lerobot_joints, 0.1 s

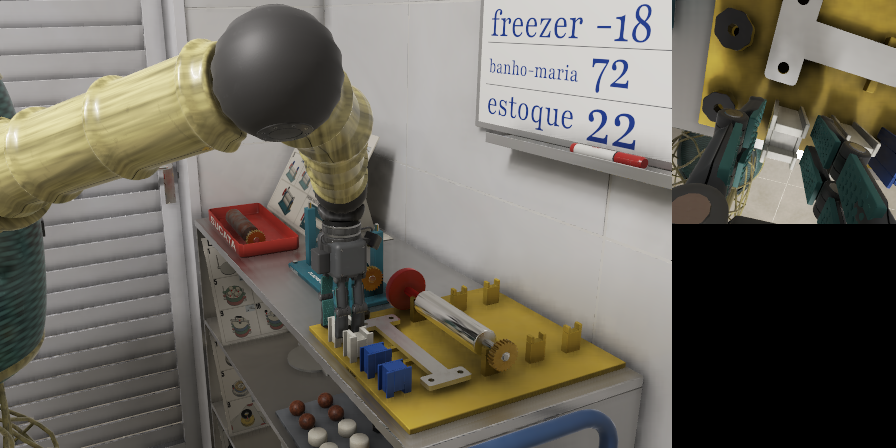R joints 125 55 40 122 98 64 62, 612 -293 53, -1 0 -100, -10 -100 0, 44. Torso joints 696. Base. Camera 88 -1170 546, 48 82 -30, 86 -51 -2
{"j1.pos": 125.5, "j2.pos": 54.6, "j3.pos": 39.9, "j4.pos": 122.0, "j5.pos": 97.7, "j6.pos": 63.6, "j7.pos": 62.4, "grip.pos": 39, "t1.pos": 695.9, "forward.pos": 0.0, "left.pos": 0.0, "turn_left.pos": 0.0}

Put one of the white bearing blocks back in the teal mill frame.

{"j1.pos": 125.6, "j2.pos": 54.5, "j3.pos": 39.8, "j4.pos": 122.2, "j5.pos": 97.1, "j6.pos": 63.5, "j7.pos": 62.9, "grip.pos": 16, "t1.pos": 695.9, "forward.pos": 0.2, "left.pos": 0.0, "turn_left.pos": 0.0}
